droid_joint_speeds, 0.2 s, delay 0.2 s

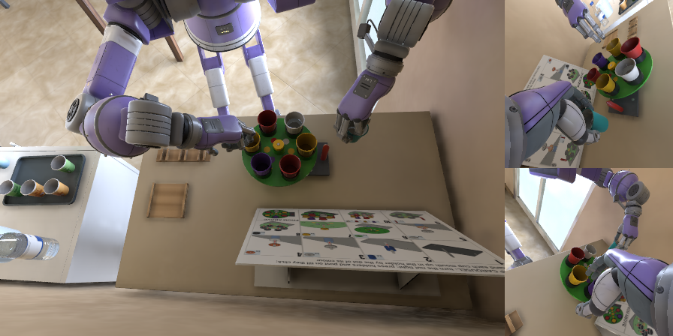R joints 108 34 -52 99 103 -91 -36, 479 -49 163, 0 0 -100, -17 99 0, 60, tips 15 9 124, 24 84 126, 6 84 125, -10 40 66. L joints -33 107 77 116 99 -55 -24, 508 239 152, 23 13 -97, -48 88 0, 38, tips 15 -19 124, 24 -71 125, 7 -72 125, -10 -41 62. Torso joints 312. Camera 782 16 721, -39 -4 -92, 20 97 -13

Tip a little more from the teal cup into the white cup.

[0.00, 0.00, 0.00, -0.01, 0.00, 0.00, -0.01, 0.38, 0.000, 0.000, 0.000, 0.000, 0.000, 0.000, 0.000, 0.000, 0.000, 0.000, 0.000, 0.000, 0.11, 0.23, 0.10, 0.15, 0.42, -0.14, -0.34, 0.76, 0.000, 0.000, 0.000, 0.000, 0.000, 0.000, 0.000, 0.000, 0.000, 0.000, 0.000, 0.000, 0.000]
